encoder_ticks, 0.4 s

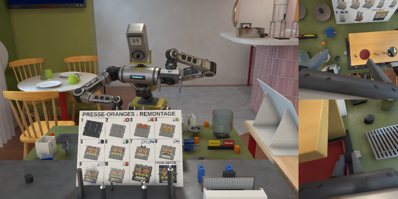R joints 65 33 -94 126 14 -79 83, 432 -36 40, 72 21 -66, 29 -96 1, 21. L joints 138 70 -103 117 107 -100 47, 375 300 310, 29 0 -96, 0 -100 0, 110. Torso joints 255. Base. Camera 1851 690 762, -90 -31 -31, -32 95 -2
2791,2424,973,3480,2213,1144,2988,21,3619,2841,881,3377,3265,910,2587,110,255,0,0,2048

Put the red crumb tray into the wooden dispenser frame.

2778,2417,970,3477,2195,1138,3001,9,3619,2841,881,3377,3265,910,2587,110,255,0,0,2048
